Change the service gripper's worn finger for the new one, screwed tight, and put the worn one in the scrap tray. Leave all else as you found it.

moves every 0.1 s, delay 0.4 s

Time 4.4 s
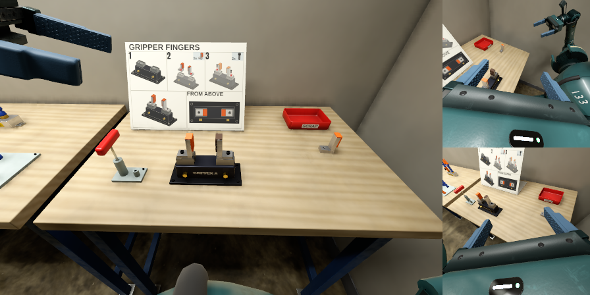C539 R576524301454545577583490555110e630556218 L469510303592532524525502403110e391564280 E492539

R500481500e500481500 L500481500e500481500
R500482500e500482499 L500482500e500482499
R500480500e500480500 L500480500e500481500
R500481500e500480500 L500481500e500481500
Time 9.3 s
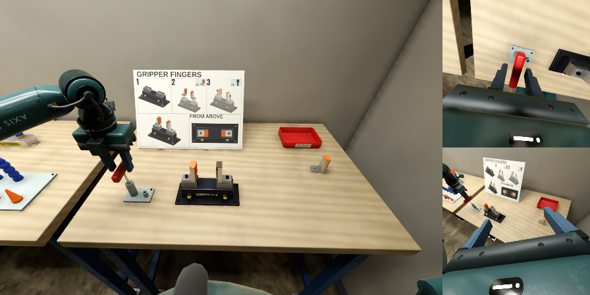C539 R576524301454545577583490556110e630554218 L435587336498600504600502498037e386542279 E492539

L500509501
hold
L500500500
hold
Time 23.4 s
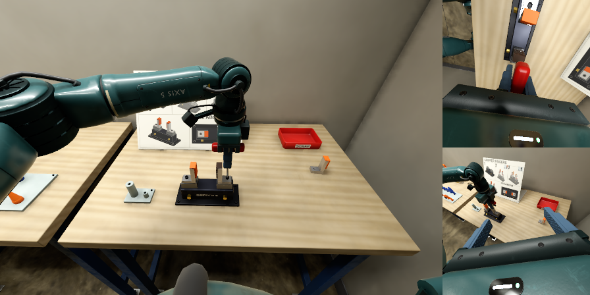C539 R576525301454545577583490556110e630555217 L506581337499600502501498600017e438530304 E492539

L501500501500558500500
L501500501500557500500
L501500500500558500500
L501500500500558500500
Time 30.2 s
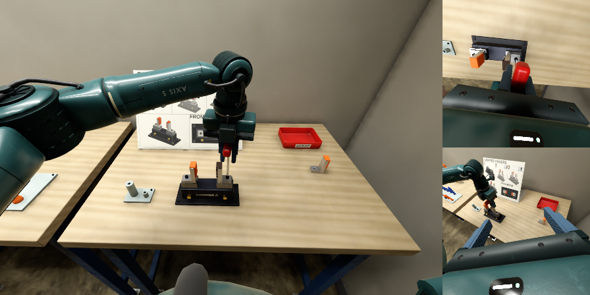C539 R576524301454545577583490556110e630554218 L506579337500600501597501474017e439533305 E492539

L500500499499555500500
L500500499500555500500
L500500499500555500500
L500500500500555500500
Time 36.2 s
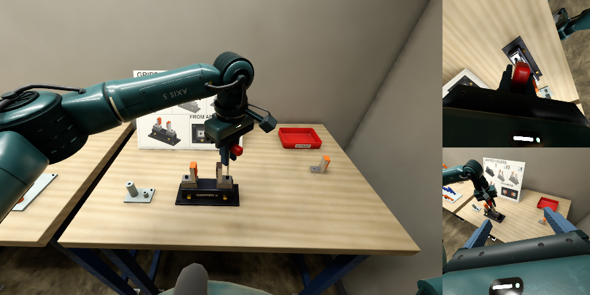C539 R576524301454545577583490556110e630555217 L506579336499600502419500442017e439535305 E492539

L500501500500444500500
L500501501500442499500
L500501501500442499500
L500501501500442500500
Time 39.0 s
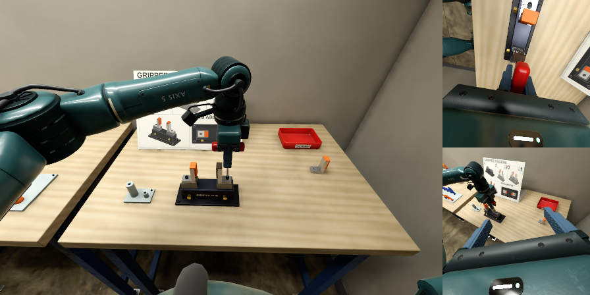C539 R576525301454545577583490556110e630555217 L506581337500600502503498600017e438535305 E492539

L501500501500555501500
L501500500500555501500
L501500500500555500500
L501500500500556500500
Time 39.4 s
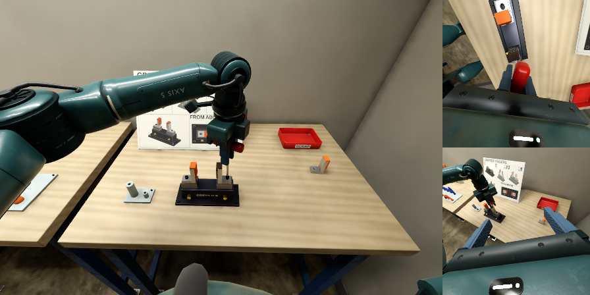C539 R576525301454545577583490556110e630555217 L506579337500600502556499583017e438534305 E492539

L501500500500555500500
L501500500500554500500
L500500500500554500500
L500499499500555501500
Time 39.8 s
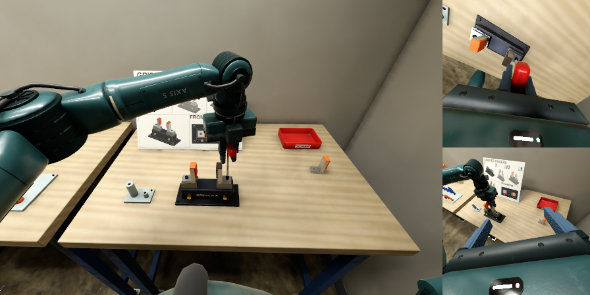C539 R576525301454545577583490556110e630555217 L506579337500600501599500516017e439535305 E492539

L501499499500555501500
L501500499500555500500
L500500499499555500500
L499500499499556500500
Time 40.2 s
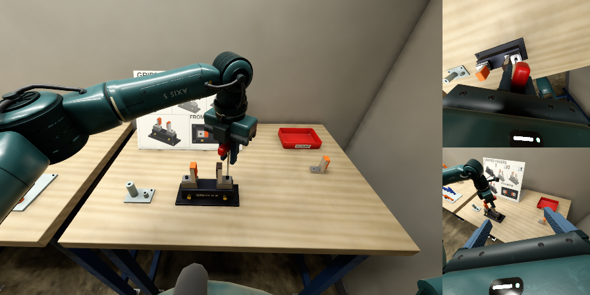C539 R576525301454545577583490556110e630555217 L506579337500600502579501439017e439535305 E492539

L500500499500555500500
L500500499500555500500
L500500499500555501500
L499500499500555501500
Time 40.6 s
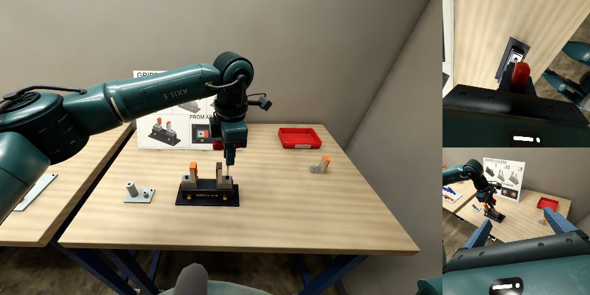C539 R576525301454545577583490556110e630555217 L506579337500600502508502400017e439535305 E492539

L499501500500551500500
L499504500500529500500
L500507500500502500500
L501506500500474500500
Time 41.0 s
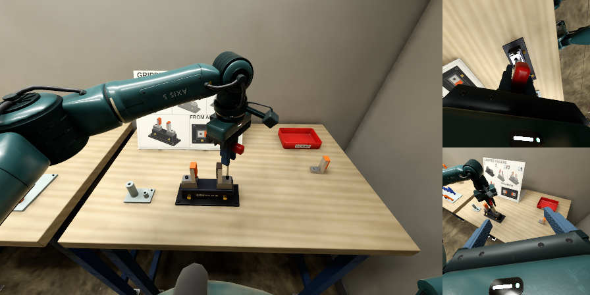C539 R576525301454545577583490556110e630555217 L506579336500600502432501426017e439535305 E492539

L501503500500453500500
L501501500500444500500
L500501501500443500500
L500501501500442499500
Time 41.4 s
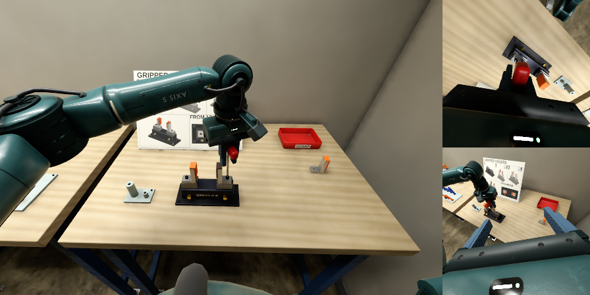C539 R576525301454545577583490556110e630555217 L506580336500600502408501461017e438536305 E492539

L500501501500441499500
L500501501500442500500e501504500
L500501501500443500500
L499501501500442500500
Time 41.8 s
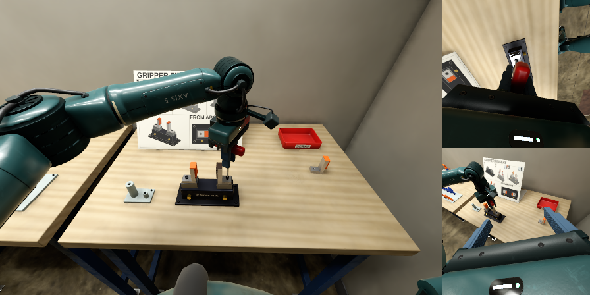C539 R576525301454545577583490556110e630555217 L507581337499600502459501409017e439536305 E492539

L499501500500442500500
L499501500500442500500
L499501500500442500500
L499501500500442500500
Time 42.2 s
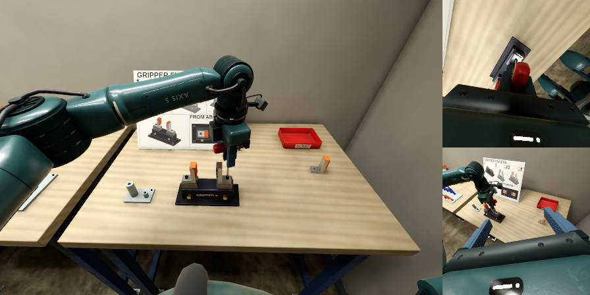C539 R576524301454545577583490555110e630555217 L507580337499600502544502410017e439537305 E492539

L499501500500442500500
L499501500500443500500
L499501499500442500500
L499501499500442499500
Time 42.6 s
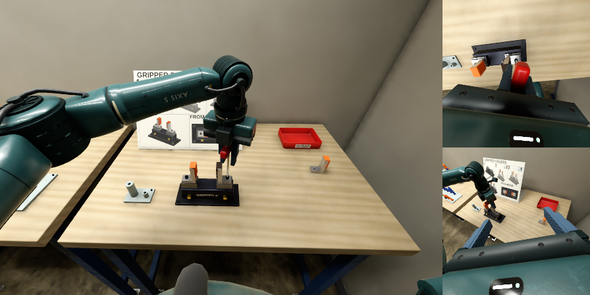C539 R576524301454545577583490556110e630555217 L506580337500600502597501475017e439536305 E492539

L499501499500443499500
L500501499500442500500
L500501499499446500500
L500501499499466500500
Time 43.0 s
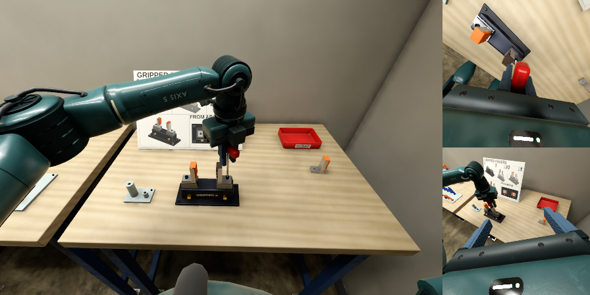C539 R576524301454545577583490556110e630555217 L506580337500600502582499557017e438536305 E492539

hold
hold
L500501500500500500500
hold
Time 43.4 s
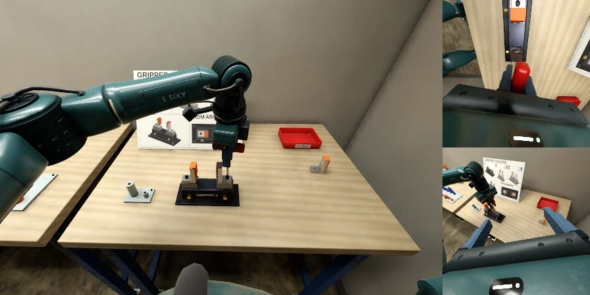C539 R576524301454545577583490556110e630555217 L506580337500600502513498599017e438535305 E492539

hold
L500497500500514500500
L500493500500529500500
L500493501500542500500
L500497501500551500500
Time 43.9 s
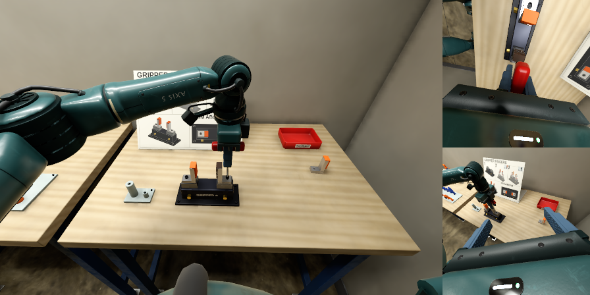C539 R576524301454545577583490556110e630555218 L506580337500600502501498600017e438535305 E492539

L501499501500554500500
L501500501500555501500
L501500500500555501500
L501500500500555500500
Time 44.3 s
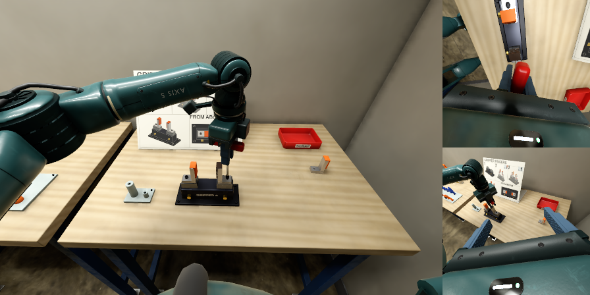C539 R576524301454545577583490556110e630555218 L506578337500600502547499588017e438534305 E492539

L501500500500555500500
L500500500500555500500
L501500500500555500500
L501500500500555500500
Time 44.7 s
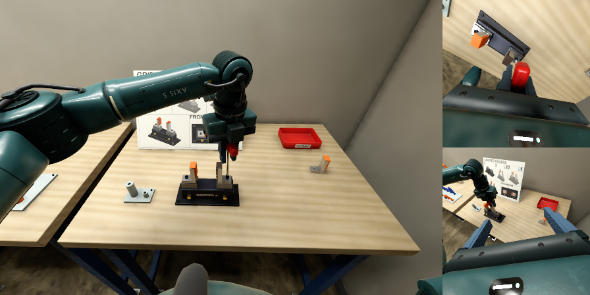C539 R576524301454545577583490556110e630555217 L506578337499600501597500525017e439535305 E492539

L501500499500556501500
L500500499500556501500
L500500499500554500500
L500500499499554500500
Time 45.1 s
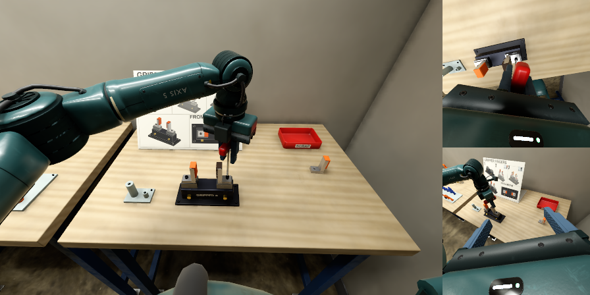C539 R576524301454545577583490556110e630555217 L506578337500600502585501447017e439535305 E492539

L500500499499555500500
L500499499500555500500
L500499499500555500500
L500500499500556501500
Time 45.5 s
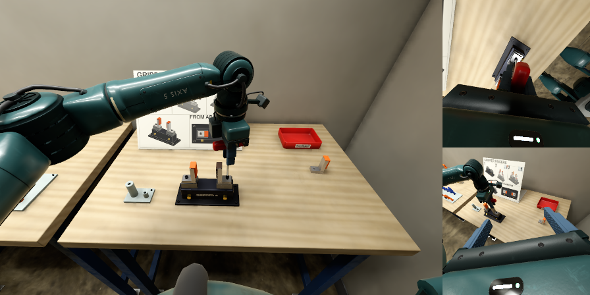C539 R576524301454545577583490556110e630555217 L506579337500600502518502402017e439535305 E492539

L500500499500556501500
L499501500500551500500
L499504500500529500500
L500508500500503500500
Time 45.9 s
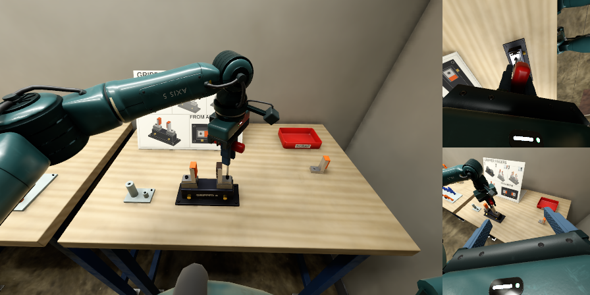C539 R576524301454545577583490556110e630555217 L506578336500600502440501420017e439535305 E492539

L501506500500475500500
L500502500500456500500
L500501500500448500500
L500501501500445500500
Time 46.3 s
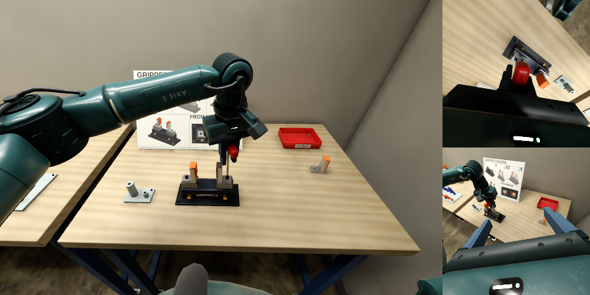C539 R576524301454545577583490556110e630555217 L506580336500600502408500462017e439536305 E492539

L500501501500444500500e501504500
L500501501500446500500
L500501501500446499500
L500501501500445499500
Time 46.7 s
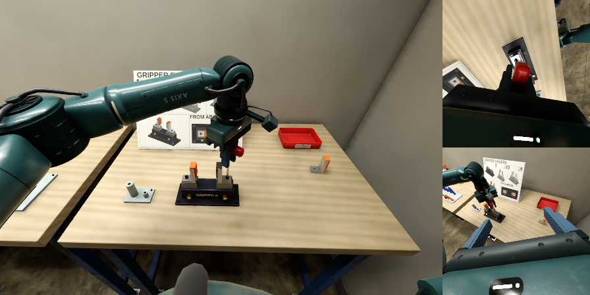C539 R576524301454545577583490556110e630555217 L506580337499600502447501415017e439536305 E492539

L499501500500445500500
L499501500500445500500
L499501500500446500500
L499501500500446500500
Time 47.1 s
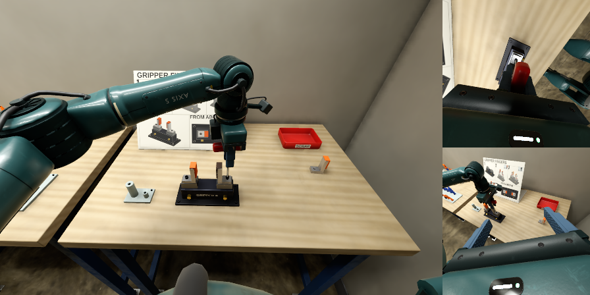C539 R576525301454545577583490556110e630555217 L507580337500600502525502403017e439537305 E492539

L499501500499445500500
L499501500499445500500
L499501500500446500500
L499501499500446500500
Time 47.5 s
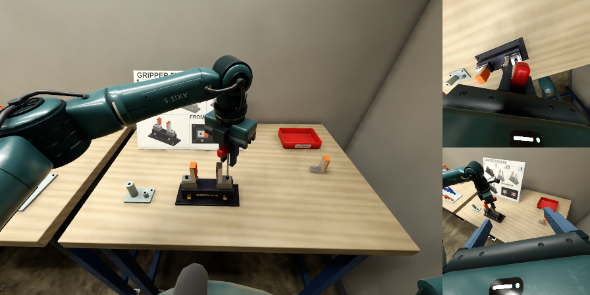C539 R576525301454545577583490556110e630555217 L506580337500600502587501452017e439537305 E492539

L499501499500446500500
L499501499500446500500
L499501499500446500500
L500501499499449500500
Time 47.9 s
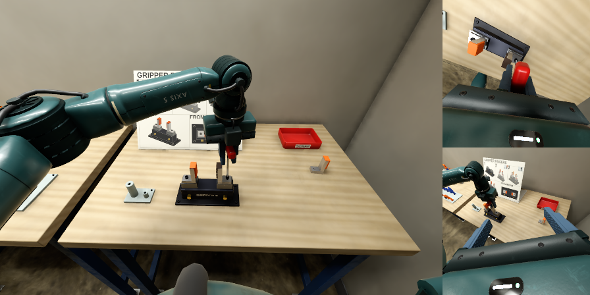C539 R576525301454545577583490556110e630555217 L506580337500600502595500531017e439537305 E492539

L500501500499468500500
L500501500500488500500
hold
hold
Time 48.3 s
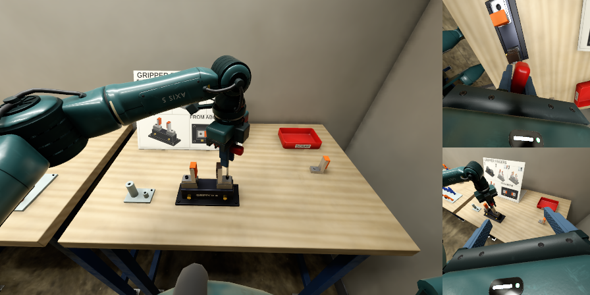C539 R576525301454545577583490556110e630555217 L506580337500600502544498590017e438536305 E492539

L500496500500506500500
L500490500500512500500
L500478500500512500500
L498468500500511500500
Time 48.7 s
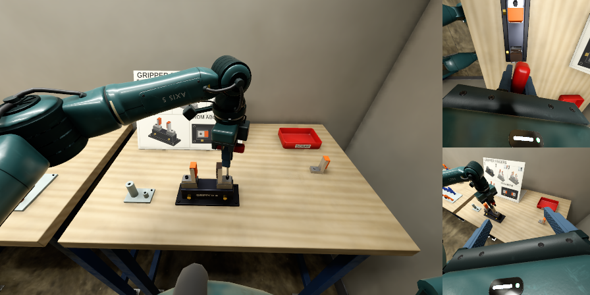C539 R576525301454545577583490556110e630555217 L506580337500600502526498597017e438536305 E492539

L486465500500515500500
L472469500500520500500e477479494
L458481501499522500500e465479491
L450492500499523500500e456488488
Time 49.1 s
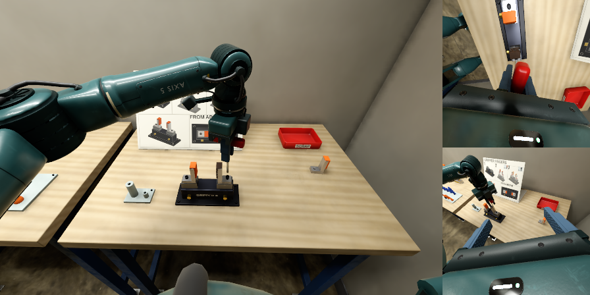C539 R576525301454545577583490556110e630555217 L506574337500600502539499592017e438534305 E492539

L447498500499524500500e453498486
L447499500500523500500
L447502500500523501500
L447505499499524501500
